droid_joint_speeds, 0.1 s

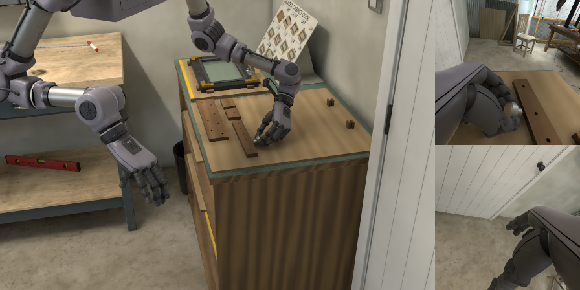R joints -42 14 136 0 -58 8, 257 -318 173, -1 -10 -100, 100 5 -2, 96, tips 15 -12 123, 26 105 124, 5 106 125, -16 106 122, -40 102 103. L joints -4 22 78 77 -83 -46, 296 247 31, -48 -47 -74, -70 71 1, 24, tips 15 -25 125, 22 -63 126, 5 -64 126, -11 -40 67, -27 -38 59. Torso joints 678. Base. Camera 897 -1041 843, -44 74 -51, 87 49 -4

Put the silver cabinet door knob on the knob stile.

[0.00, 0.00, 0.00, 0.00, 0.00, 0.00, 0.00, 0.000, 0.000, 0.000, 0.000, 0.000, 0.000, 0.000, 0.000, 0.000, 0.000, 0.000, 0.000, 0.000, 0.000, 0.000, 0.00, 0.00, 0.00, 0.00, 0.00, 0.00, 0.92, 0.009, -0.064, -0.019, -0.001, 0.018, -0.008, 0.000, 0.031, -0.017, 0.000, 0.000, -0.020, 0.001, 0.000, -0.021, 0.000, 0.000, 0.000, 0.00]
